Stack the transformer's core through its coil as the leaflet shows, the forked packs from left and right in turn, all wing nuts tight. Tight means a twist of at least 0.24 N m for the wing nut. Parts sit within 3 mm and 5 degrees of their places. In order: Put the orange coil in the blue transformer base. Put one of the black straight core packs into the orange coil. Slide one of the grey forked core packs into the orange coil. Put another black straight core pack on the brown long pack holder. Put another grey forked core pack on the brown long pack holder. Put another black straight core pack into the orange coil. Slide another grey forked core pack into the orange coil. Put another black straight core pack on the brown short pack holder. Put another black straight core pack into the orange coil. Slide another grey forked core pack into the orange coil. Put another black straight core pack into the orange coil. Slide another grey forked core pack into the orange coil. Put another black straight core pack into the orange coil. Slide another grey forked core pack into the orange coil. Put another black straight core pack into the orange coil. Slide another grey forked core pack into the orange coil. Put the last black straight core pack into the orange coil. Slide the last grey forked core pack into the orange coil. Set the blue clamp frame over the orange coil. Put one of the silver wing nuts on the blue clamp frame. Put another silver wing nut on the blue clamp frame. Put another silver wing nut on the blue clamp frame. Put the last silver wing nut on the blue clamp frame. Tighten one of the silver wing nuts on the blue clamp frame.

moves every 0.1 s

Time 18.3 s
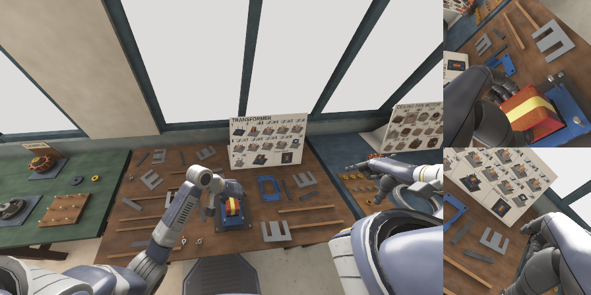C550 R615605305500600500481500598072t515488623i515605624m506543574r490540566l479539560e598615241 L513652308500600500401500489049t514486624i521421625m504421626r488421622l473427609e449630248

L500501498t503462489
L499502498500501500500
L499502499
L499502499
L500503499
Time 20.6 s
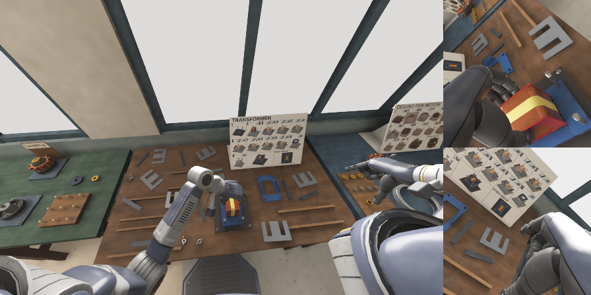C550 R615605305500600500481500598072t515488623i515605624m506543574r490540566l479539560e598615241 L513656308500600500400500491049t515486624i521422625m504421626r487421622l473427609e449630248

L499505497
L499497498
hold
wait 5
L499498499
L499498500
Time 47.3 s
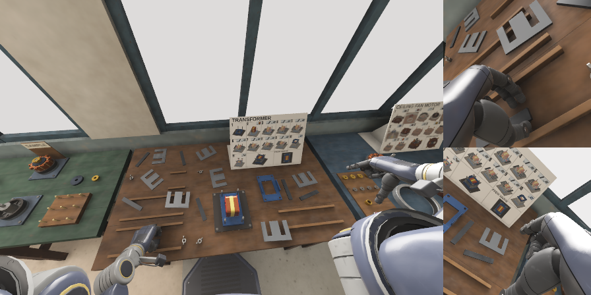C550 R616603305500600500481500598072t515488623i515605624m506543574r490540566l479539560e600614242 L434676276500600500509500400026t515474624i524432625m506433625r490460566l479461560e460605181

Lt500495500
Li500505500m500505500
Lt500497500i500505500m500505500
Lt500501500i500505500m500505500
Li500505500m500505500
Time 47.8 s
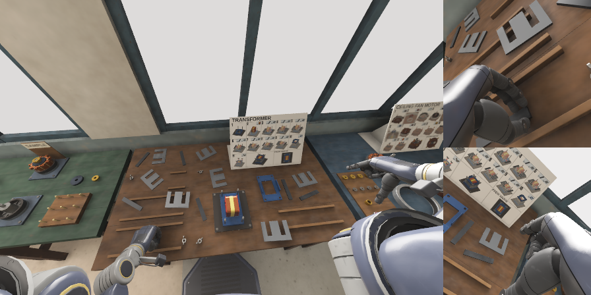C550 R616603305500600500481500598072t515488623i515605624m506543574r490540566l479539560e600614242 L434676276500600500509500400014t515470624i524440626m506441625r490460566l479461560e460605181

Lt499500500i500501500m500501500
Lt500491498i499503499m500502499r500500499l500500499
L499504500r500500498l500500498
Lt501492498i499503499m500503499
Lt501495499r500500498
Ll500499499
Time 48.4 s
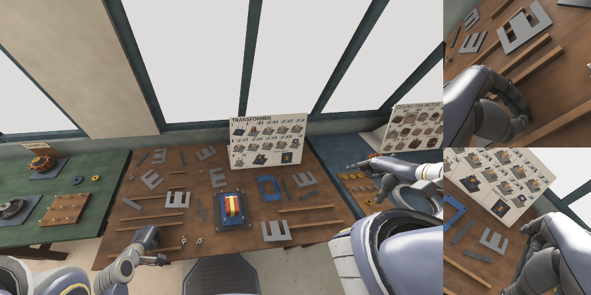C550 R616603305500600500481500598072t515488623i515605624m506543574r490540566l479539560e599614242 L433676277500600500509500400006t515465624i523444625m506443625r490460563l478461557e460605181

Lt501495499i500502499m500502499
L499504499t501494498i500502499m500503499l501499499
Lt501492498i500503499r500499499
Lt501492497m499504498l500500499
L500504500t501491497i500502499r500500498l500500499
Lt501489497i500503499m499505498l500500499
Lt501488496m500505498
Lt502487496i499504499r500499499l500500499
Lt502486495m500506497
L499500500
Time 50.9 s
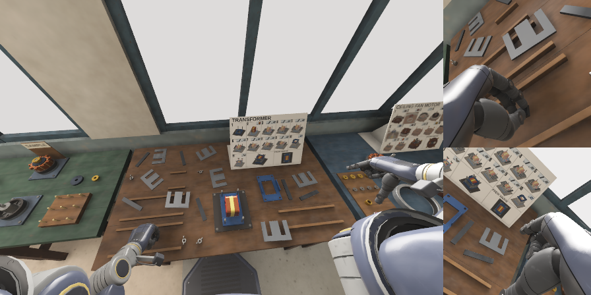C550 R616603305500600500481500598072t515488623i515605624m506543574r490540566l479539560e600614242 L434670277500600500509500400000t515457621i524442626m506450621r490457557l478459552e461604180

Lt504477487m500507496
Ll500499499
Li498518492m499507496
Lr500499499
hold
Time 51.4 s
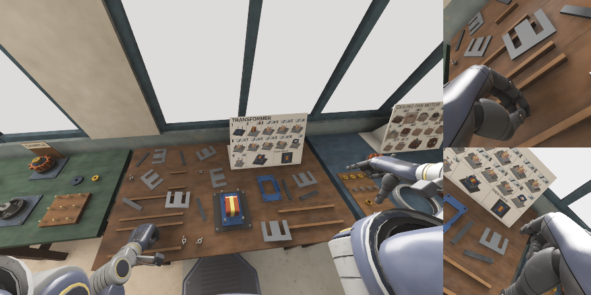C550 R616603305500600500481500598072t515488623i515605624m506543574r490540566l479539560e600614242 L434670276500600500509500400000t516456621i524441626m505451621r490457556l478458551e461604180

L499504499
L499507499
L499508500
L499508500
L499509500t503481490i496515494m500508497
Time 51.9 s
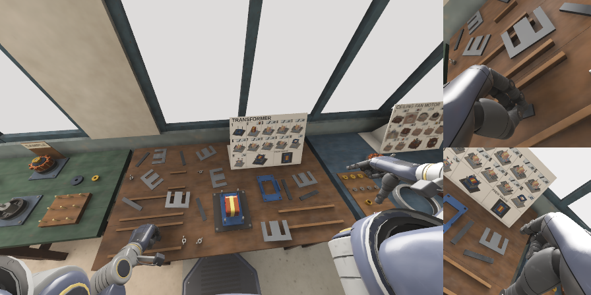C550 R616603305500600500481500598072t515488623i515605624m506543574r490540566l479539560e600614242 L434672276500600500509500400000t516450618i524446624m505452620r490457556l478458551e461604181

L499509499
R499501499 L499500499t499509506i501501501m501496505r500503510l501503509
Lt499507506i502502501m501496505
Li502504500
R499502500 Lt499500500i499505498m501500500
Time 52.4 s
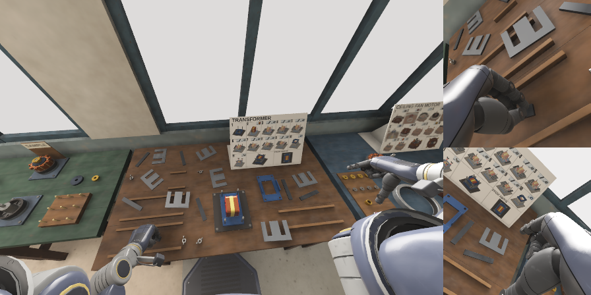C550 R616603305500600500481500598072t515488623i515605624m506543574r490540566l479539560e600614242 L433672276500600500509500400000t517453623i524445626m506451625r490460565l479461559e461604181

Lt500485493i497513495m500508496r500500498l500500498
Lt502473485i495519492m499513492r500500497l501500497
Lt502474485i495518492r500500498l501500498
Lt500489493i497507496m499501497l501500500
Lt499514501i498493499m501483503r500500502l500500502
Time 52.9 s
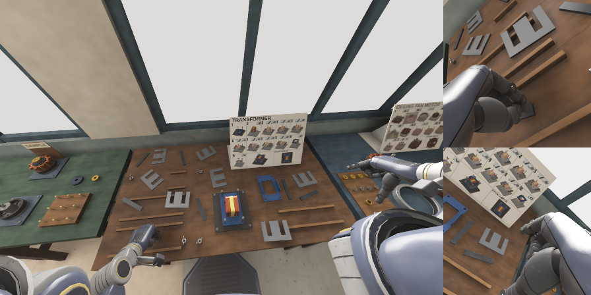C550 R616603305500600500481500598072t515488623i515605624m506543574r490540566l479539560e600614242 L433672276500600500509500400000t516445619i525450624m505459620r490460563l479461557e461604181

Lt500525505i500486501m501476506
Lt499527506i499488501m501477507r500500502
Li499491501m501481506l500500501
Lr500500501
hold
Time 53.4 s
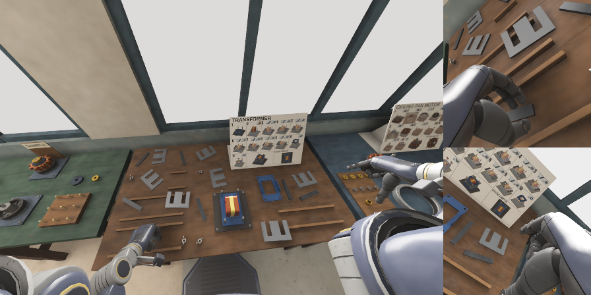C550 R616603305500600500481500598072t515488623i515605624m506543574r490540566l479539560e600614242 L433672276500600500509500400023t515472624i524434625m506434625r490460566l479461559e461604181

hold
hold
L500502500
L500498500
L499493500
L499487499
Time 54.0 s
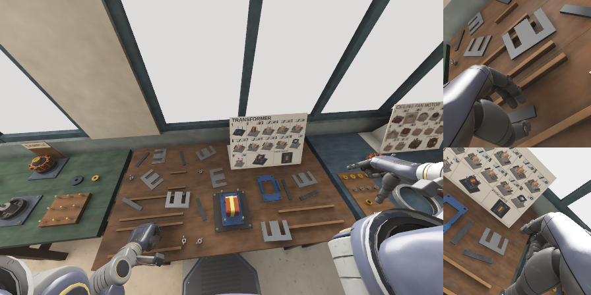C550 R616603305500600500481500598072t515488623i515605624m506543574r490540566l479539560e600614242 L434670277500600500509500400024t515473624i524434625m506433625r490460566l479461560e461604180

L499485499
L499493499
hold
hold
hold
Lt500503501i500496501m500502499
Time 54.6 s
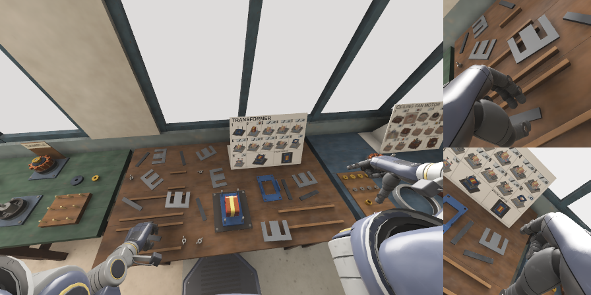C550 R616603305500600500481500598072t515488623i515605624m506543574r490540566l479539560e600614242 L433665276500600500509500400024t515473624i524434626m506433625r490460566l479461560e461603180

Lt500513502i498484502m499514489
Lt500527501i496472501m499521473
Lt500533499i493468498m500521461
Lt500527497i494476496m501507465
Li495488497m501502481
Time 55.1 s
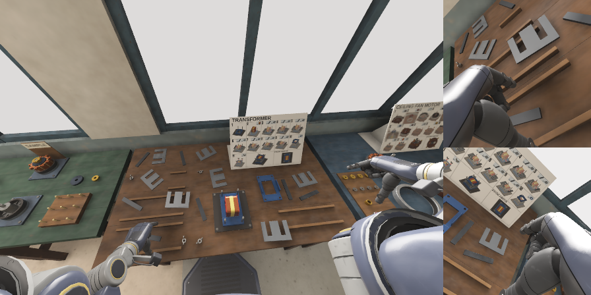C550 R616603305500600500481500598072t515488623i515605624m506543574r490540566l479539560e600614242 L433665276500600500509500400068t515509624i517396625m506456581r490460566l479461560e461603180

Lm500501492
Lm500501495
hold
Lt500491502i500510502
Lt500484501i500517499
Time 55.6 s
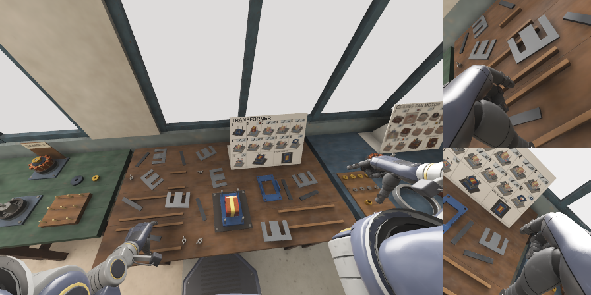C550 R616603305500600500481500598072t515488623i515605624m506543574r490540566l479539560e600614242 L433665276500600500509500400064t515508624i515400625m506457575r490460566l479461560e461603180

Lt500485499i500516497
Lt500490495i500512489
Lt500491489i501512484
Lt501489484i501511487
Lt501490487i501510493
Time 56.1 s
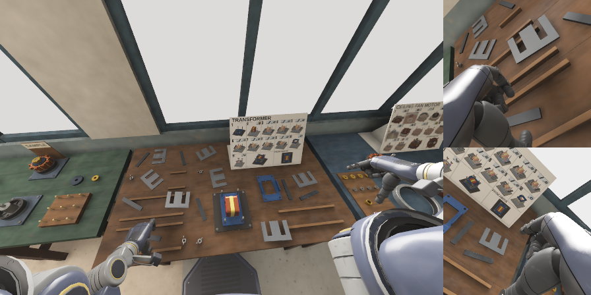C550 R616603305500600500481500598072t515488623i515605624m506543574r490540566l479539560e600614242 L433665276500600500509500400031t516486611i516424608m506457575r490460566l479461560e461603180

Lt501488492i501507498
Li501505500
Lt500496499i501506499m500500499r500500499l500500499
Li500501500m500499500r500500501l501500500
Lt501500500r500500501l500500501
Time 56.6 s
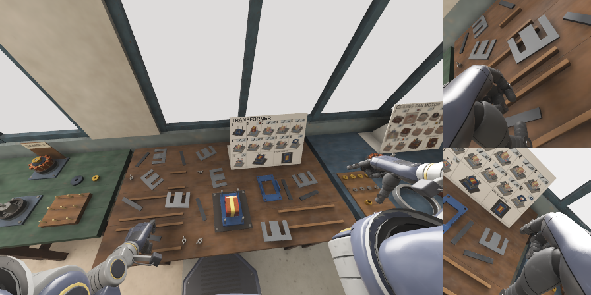C550 R616603305500600500481500598072t515488623i515605624m506543574r490540566l479539560e600614242 L433665276500600500509500400019t516478606i517432607m506456574r490460566l479461559e461603180

Lt501498500l500500501
Lt501495499i501505499m500500499r500500498l500500499
Lt501490497i502511496m500500497r500500497l500500497
Lt500500501i500499500m500501500r500500499l500500499
Lt499503501r500500501l500500501
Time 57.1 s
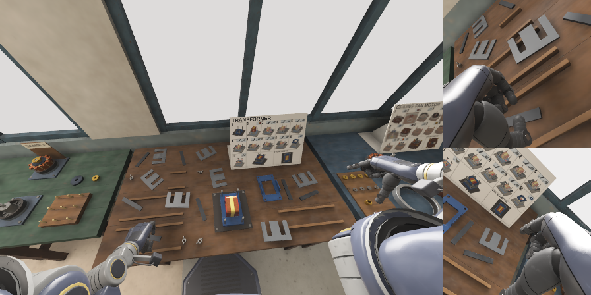C550 R616603305500600500481500598072t515488623i515605624m506543574r490540566l479539560e600614242 L433665276500600500509500400011t518472606i518435606m506457573r490460565l479461558e461603180

Lm500500502
hold
L500503500500501500500t500501500
L500506501499504500500
L500509502498507500500
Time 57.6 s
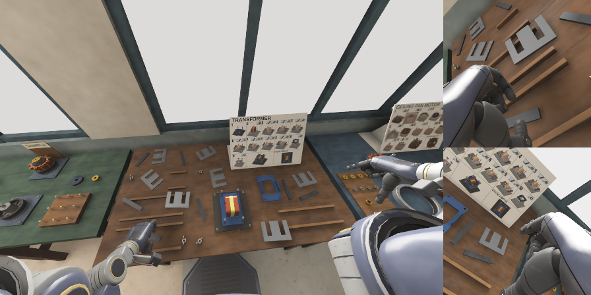C550 R616603305500600500481500598072t515488623i515605624m506543574r490540566l479539560e600614242 L434666277500600499504499400017t517476606i517431607m506456574r490460566l479461560e460604180

L500513502497510500500
L500515503496511500500
L500516503496510500500
L500516503498508500500
L499515501499505500500
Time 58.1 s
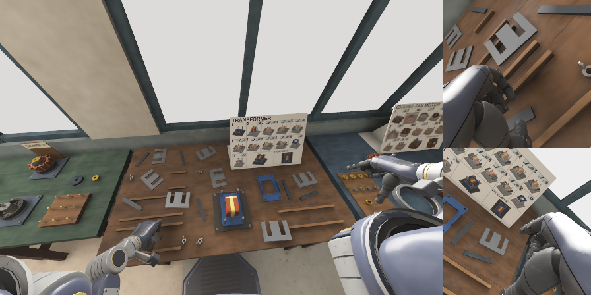C550 R616603305500600500481500598072t515488623i515605624m506543574r490540566l479539560e600614242 L434673278499600493487493401017t517476606i517431607m506456574r490460566l479461560e452609184

L500514500
L499512500
L499508500
L499505499
hold
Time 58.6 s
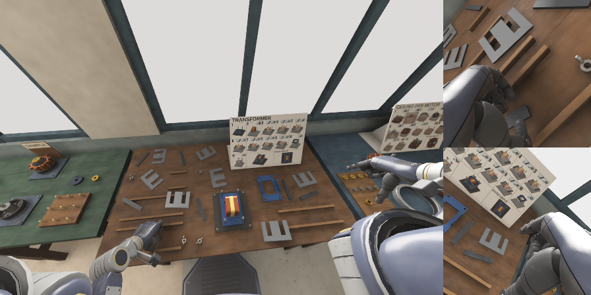C550 R616603305500600500481500598072t515488623i515605624m506543574r490540566l479539560e600614242 L434676278499600493486493401017t517476606i517431607m506456574r490460566l479461560e451610184

hold
L499503500
L499504500
L500505500
L500506499
L499506499
L499506499
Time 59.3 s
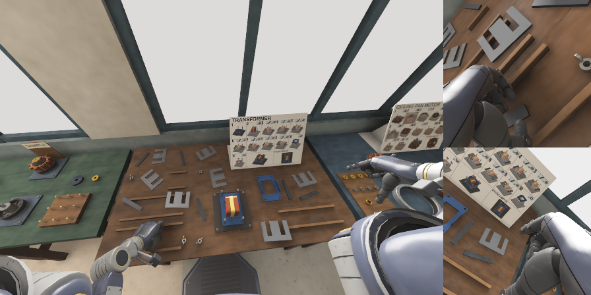C550 R616603305500600500481500598072t515488623i515605624m506543574r490540566l479539560e600614242 L434677278499600493486493401017t517476606i517431607m506456574r490460566l479461560e451610185

L500506500
L500505500
L500505499
L500505499
L500505500
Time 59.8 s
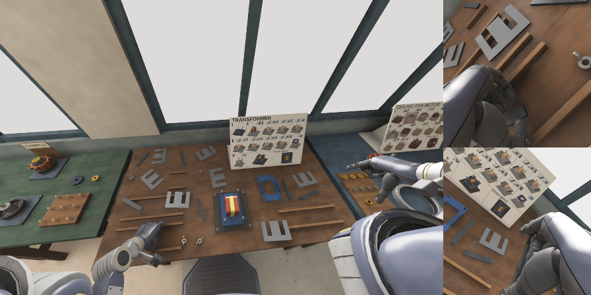C550 R616603305500600500481500598072t515488623i515605624m506543574r490540566l479539560e600614242 L434679278499600493486493401017t517476606i517431607m506456574r490460566l479461560e451610185

L499505500
L499506500
hold
R499501499 L499501499i499499501
hold
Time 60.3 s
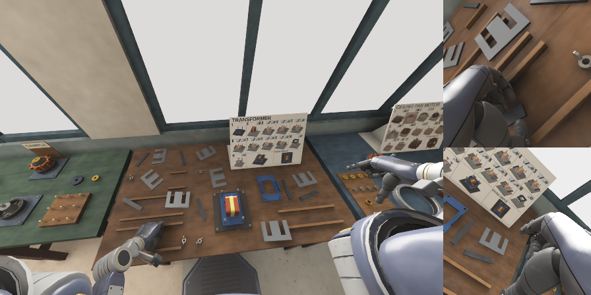C550 R616603305500600500482500598072t515488623i515605624m506543574r490540566l479539560e600614242 L434679278499600493486493401017t517476606i517431607m506456574r490460566l479461560e450610185

R499501500
L500503500
hold
hold
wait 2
L499504500
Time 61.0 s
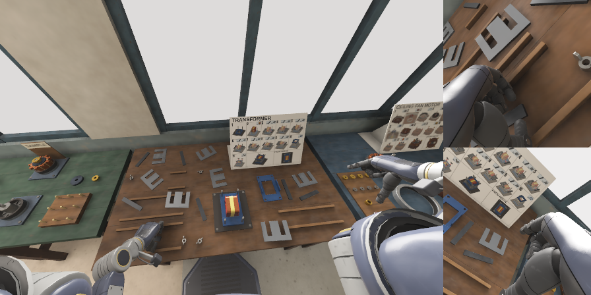C550 R616602305500600500481500598072t515488623i515605624m506543574r490540566l479539560e600613242 L434679278499600493486493401017t517476606i517430608m506456574r490460566l479461560e451610185

L499505500
hold
L499505499
hold
Li500499500
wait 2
Lt500498500i500502500
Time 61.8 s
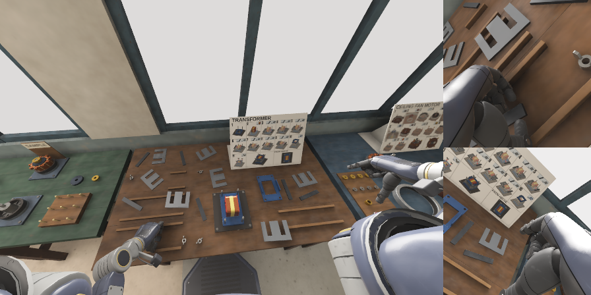C550 R616602305500600500481500598072t515488623i515605624m506543574r490540566l479539560e600613242 L434679278499600493486493401017t517476606i517431608m506456574r490460566l479461560e450610185

Lt501491497i502509496m500500498r500500498l500500498
L500504499t502484494i503515493m500500497r500500497
Lt502482493i503516492m500500497r500500497l501500497
Lt501489497i501508498m500500497r500500497l501499497
R499501499 L499501500t499511505i498489506m500500502r500500502l500500502
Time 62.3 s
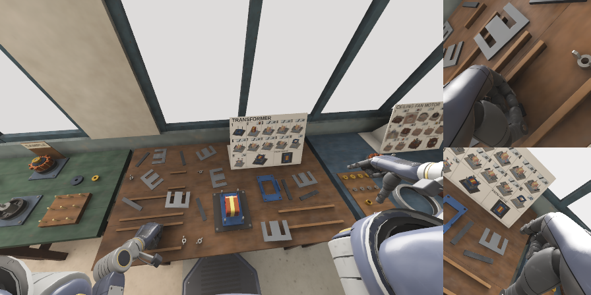C550 R616602305500600500481500598072t515488623i515605624m506543574r490540566l479539560e600613242 L434680278499600493486493401000t518459601i520446602m506456571r490460562l479461556e451610185

Lt499513505m500500502r500500502
hold
L500503499m500500502r500500502
hold
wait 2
L499504500
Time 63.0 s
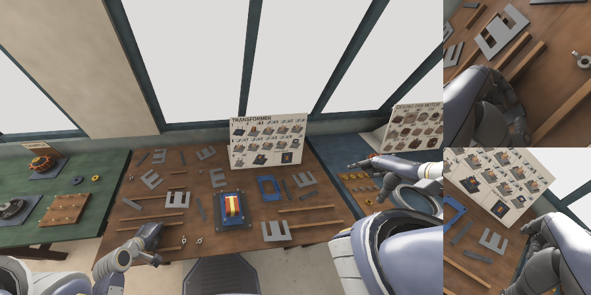C550 R616602305500600500481500598072t515488623i515605624m506543574r490540566l479539560e601613242 L434679278499600493486493401012t518472606i518434607m506457574r490460566l479461559e451610185

L499505500
hold
L500504499
L499505499
L499505499
Lt499500501
R499502500 L499504499
hold
L499504499
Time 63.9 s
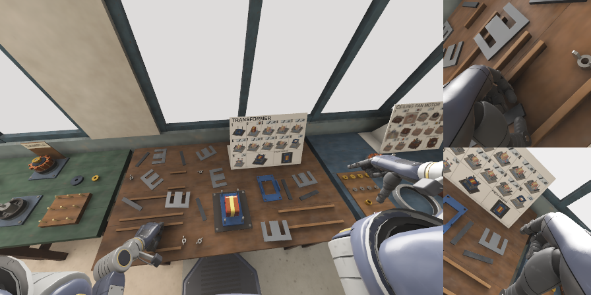C550 R616602305500600500481500598072t515488623i515605624m506543574r490540566l479539560e601613242 L434680278499600493486493401012t517472607i518434607m506457574r490460566l479461559e450610185

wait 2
Lt500495500i500504501
L499504500
Li500505500
Li500505500
Li501505500
